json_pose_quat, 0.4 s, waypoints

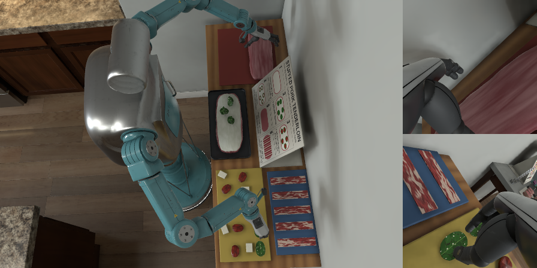R 413 -479 906, 0 0 -100, 33 -95 0, 17, tips 15 24 124, 15 69 125, 7 43 74. L 578 408 931, 0 0 -100, -100 10 0, 96, tips 15 32 111, 21 -125 112, 4 -125 113. Base. Camera 288 -636 2367, -4 39 -92, 99 -11 -9
{"right": {"position": [0.413, -0.479, 0.906], "rotation": [0.001, 0.986, 0.166, 0.000], "gripper": 0.017, "thumb": [0.015, 0.024, 0.124], "index": [0.015, 0.069, 0.125], "middle": [0.007, 0.043, 0.074]}, "left": {"position": [0.578, 0.408, 0.931], "rotation": [0.001, 0.671, -0.742, -0.001], "gripper": 0.096, "thumb": [0.015, 0.032, 0.111], "index": [0.021, -0.125, 0.112], "middle": [0.004, -0.125, 0.113]}, "base": [0.000, 0.000, 0.000]}

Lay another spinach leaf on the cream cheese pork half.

{"right": {"position": [0.413, -0.480, 0.881], "rotation": [0.001, 0.988, 0.154, 0.000], "gripper": 0.018, "index": [0.015, 0.070, 0.125]}, "left": {"thumb": [0.014, 0.032, 0.110]}}
